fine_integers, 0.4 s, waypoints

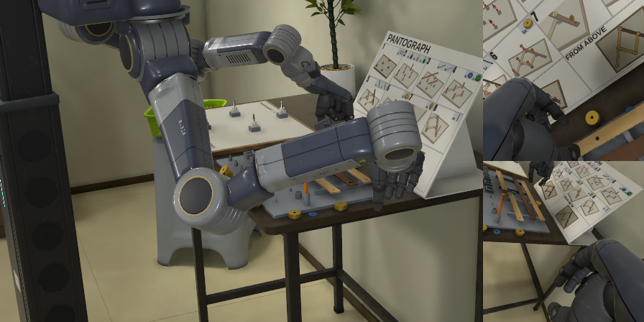R 354 -473 128, 6 30 -95, 70 66 26, 20, tips 15 30 124, 21 64 126, 4 64 125, -12 65 122, -28 67 109. L 556 -18 89, 0 0 -100, -99 12 0, 14, tips 15 -26 124, 15 -67 126, 6 -44 74, -10 -40 67, -21 -39 60. Base. Camera -366 -1489 629, 40 86 -33, 90 -44 -6
35435,-47304,12821,-11736,-28085,-4751,1954,1505,2963,12432,2099,6406,12553,404,6429,12550,-1245,6481,12178,-2770,6726,10894,55565,-1791,8882,-20832,23499,44,1384,1501,-2647,12448,1529,-6708,12582,631,-4353,7411,-982,-4011,6658,-2131,-3909,5988,0,0,0

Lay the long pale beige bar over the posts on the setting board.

35426,-47249,12843,-11737,-28087,-4750,1954,1497,2878,12393,2098,6378,12530,406,6496,12509,-1248,6529,12180,-2762,6740,10886,55578,-3491,7988,-20826,23508,80,1367,1518,-2653,12484,1520,-6677,12580,631,-4400,7370,-986,-4012,6666,-2107,-3911,5997,1,-1,-1
